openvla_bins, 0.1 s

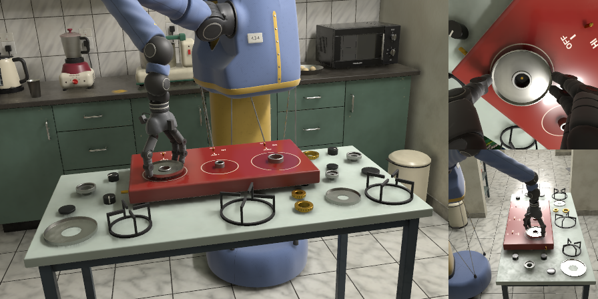R -192 46 1474, 4 94 34, 58 -30 76, 115, tips 0 -73 177, 15 64 178, -15 65 178. Base. Camera 632, -5 -94 -34

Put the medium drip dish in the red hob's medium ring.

128 129 128 128 128 128 168 128 128 128 128 128 128 128 128 128 128 128 128
